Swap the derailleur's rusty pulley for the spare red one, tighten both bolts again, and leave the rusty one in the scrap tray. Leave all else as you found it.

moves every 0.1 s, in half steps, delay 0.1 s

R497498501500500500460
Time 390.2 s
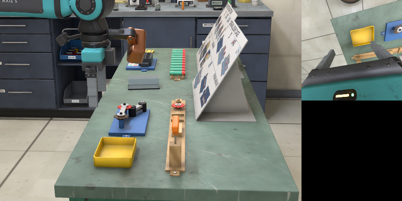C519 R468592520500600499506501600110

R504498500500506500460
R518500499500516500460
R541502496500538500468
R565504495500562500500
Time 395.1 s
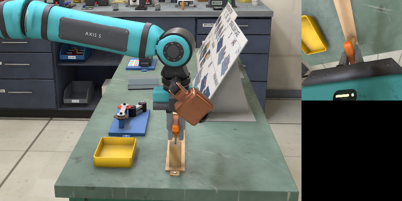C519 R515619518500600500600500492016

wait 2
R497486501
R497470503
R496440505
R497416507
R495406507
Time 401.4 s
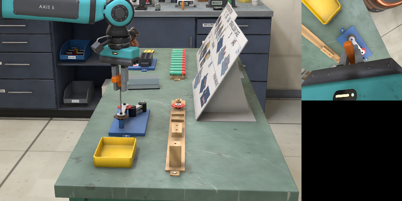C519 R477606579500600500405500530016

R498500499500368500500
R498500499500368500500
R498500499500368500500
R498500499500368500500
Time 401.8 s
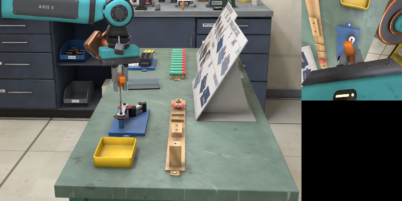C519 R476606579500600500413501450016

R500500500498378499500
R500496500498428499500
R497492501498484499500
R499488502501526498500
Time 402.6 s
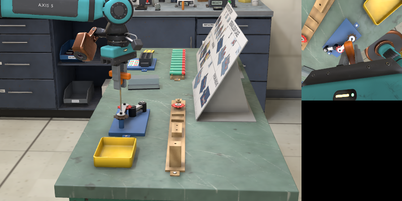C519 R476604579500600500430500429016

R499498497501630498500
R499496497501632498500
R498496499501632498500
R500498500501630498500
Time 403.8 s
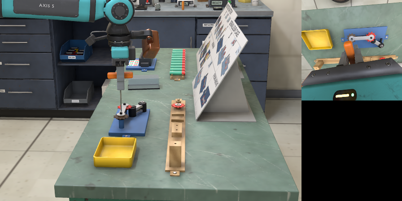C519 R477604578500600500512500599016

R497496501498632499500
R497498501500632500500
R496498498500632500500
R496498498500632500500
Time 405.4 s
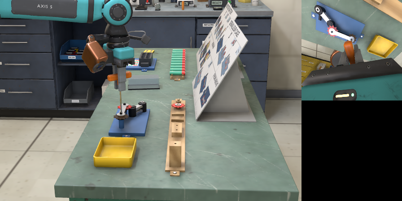C519 R476605578501600500552500414016

R498498499
R501490498
hold
R498494499498500499500
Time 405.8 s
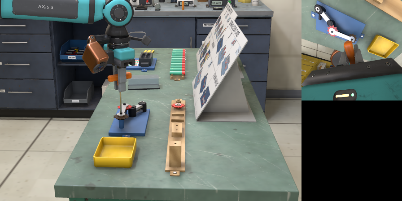C519 R476605578500600501552501415016

R498502499
R498506499
hold
hold
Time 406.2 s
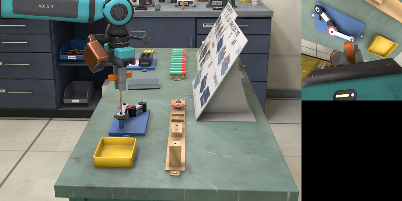C519 R476605578500600500552500415016

R498498499
R498494499
R498486499
R498480499
R496482500
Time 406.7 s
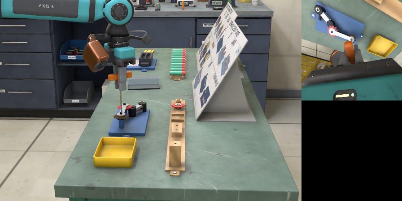C519 R476604578500600500552500415016

R496486498
hold
R498492499
hold
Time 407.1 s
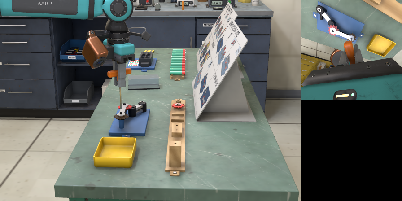C519 R476602578500600500552500415016

hold
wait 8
R499498497
hold
hold
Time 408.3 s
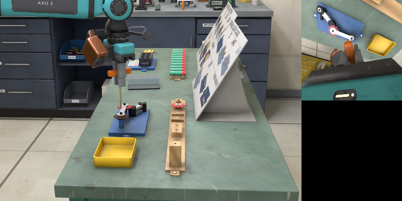C519 R476602578500600500552500415016

hold
R497504501
R497510503
R497514503
R497512503
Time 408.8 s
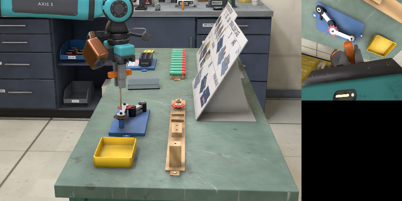C519 R476604578500600500552500415016

R496510500
R496510498
R496506498
hold
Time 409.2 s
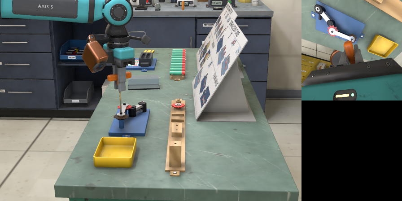C519 R476606578500600500552500415016

hold
R496498498500454500500
R497498497500408500500
R499498497500374500500
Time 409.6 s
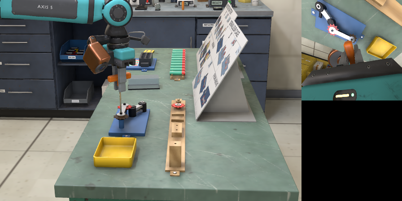C519 R476606578500600500571500430016

R500500496499370502500
R501500498499370502500
R499500497500370500500
R499500497499368497500
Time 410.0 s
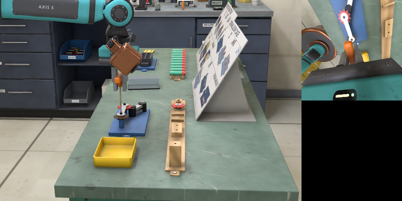C519 R477606578499600500600501504016

R496500498499368497500
R498500499498370499500
R498498499500370500500
R499498497500368500500
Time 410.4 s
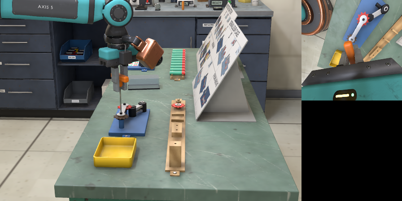C519 R477606578500600499565501576016

R499498497500368500500
R498498499500370500500
R497498501500370500500
R497498501500370500500
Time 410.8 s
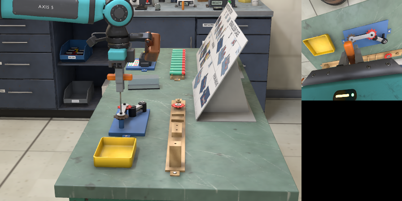C519 R477606579500600499487501599016

R497500501500368500500
R497498501500368500500
R498498499499368502500
R498498499499370502500
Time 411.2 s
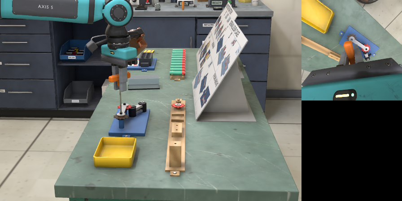C519 R477606579501600499418501557016

R499500497501370503500
R499500497500370500500
R498500499500370500500
R497500501498370499500
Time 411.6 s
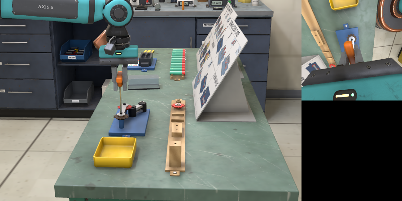C519 R476606579501600500402501479016

R499500502497368501500
R497500501500368500500
R498500499500378500500
R498496499500430500500
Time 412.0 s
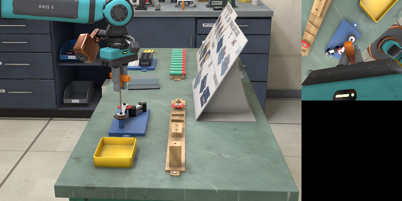C519 R476606579500600501449501414016

R498494499500486500500
R497490501500528500500
R496486500501546498500
R497488501501574498500
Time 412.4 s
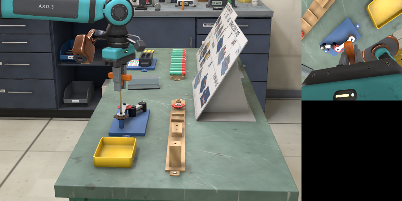C519 R476605579500600500446500416016

R498492499500604500500
R501496498500624500500
R501498498500630500500
R501498498501632498500
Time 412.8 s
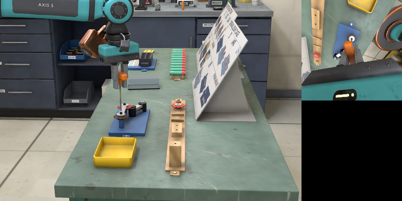C519 R476604579500600500404500471016

R499498497501632498500
R499496497501632498500
R496498498501632498500
R498498499500632500500
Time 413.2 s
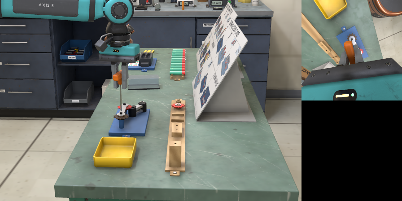C519 R477604579500600499414501552016

R498498499500632500500
R501496498500632500500
R498496499501632498500
R498498499501632498500
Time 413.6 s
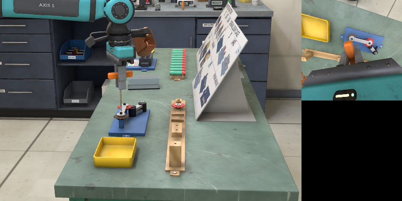C519 R477604579500600500481500598016

R496498500498632499500
R498498499498630499500
R498498499498630499500
R498498499500632500500
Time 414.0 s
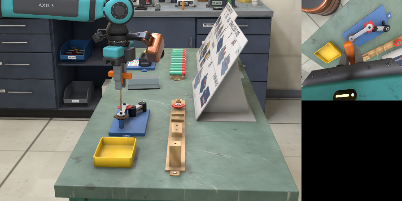C519 R477604578500600500559500580016

R496496498500632500500
R498496499500632500500
R498496499500632500500
R497498501500632500500
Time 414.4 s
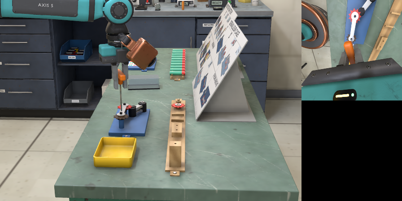C519 R477604578500600500600500510016

R496498500500632500500
R496498500500632500500
R496498498500626500500
R498500499502598501500
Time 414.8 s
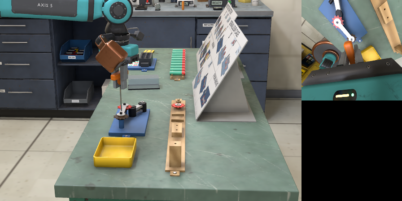C519 R476604578501600500574500433016

R498504499502564501500
R498508499502532501500
R498508499499512502500
R498504499
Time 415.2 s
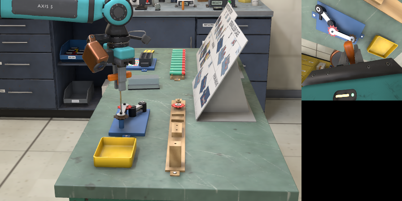C519 R476605578500600501552501414016

hold
hold
R498500499501454498500
R498500499501408498500
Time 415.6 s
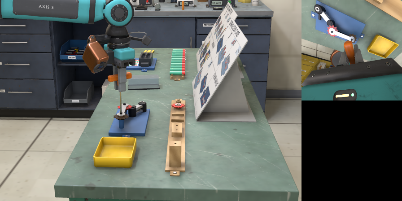C519 R476606578499600500557501418016

R498500499501374498500
R499500497500368500500
R499500497500368500500
R499500497501368498500
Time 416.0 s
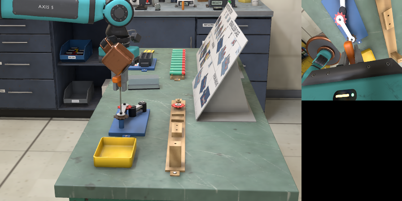C519 R477606578499600501599501484016

R499500497499368497500
R498500499499368497500
R500500500499368497500
R501500498500368500500
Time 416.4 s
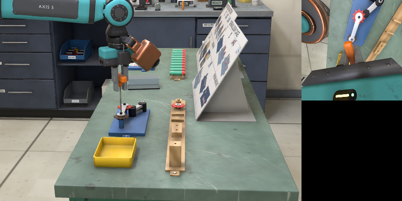C519 R477606578499600500579501562016

R501500498501368498500
R498498499501368498500
R498498499501368498500
R499498502501368498500
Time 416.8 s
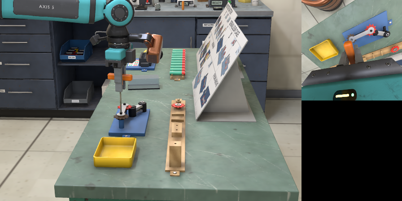C519 R477606579500600500508500600016

R500500500500368500500
R500500500500368500500
R498500499501368498500
R498500499501370498500
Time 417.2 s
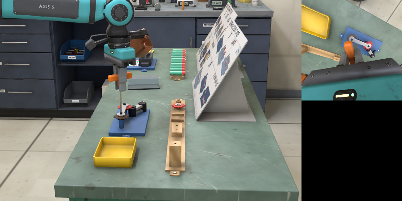C519 R477606579500600499432500573016

R498498499501370498500
R498498499500368500500
R496498498500368500500
R496498498500368500500
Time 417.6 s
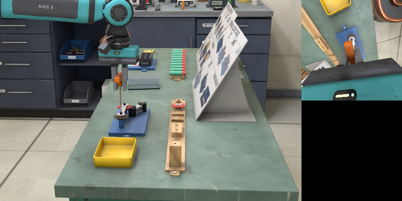C519 R476606579501600500400501499016

R496500498498370499500
R498500499497370501500
R498500499497370501500
R498498499497378501500
